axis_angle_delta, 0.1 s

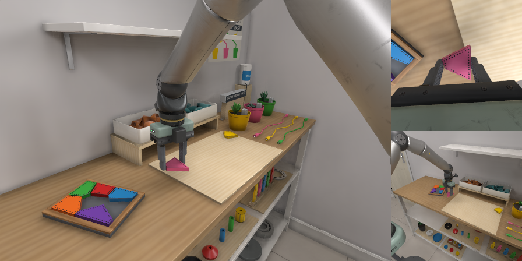R 579 -119 79, 0 0 -100, -27 -96 0, 53. Base. Camera 178 301 401, 57 -74 -36, -79 -62 3

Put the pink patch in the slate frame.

position: 0.4 2.8 0.0; rotation: 0.00 0.00 -1.00 8.5; gripper: 5.0
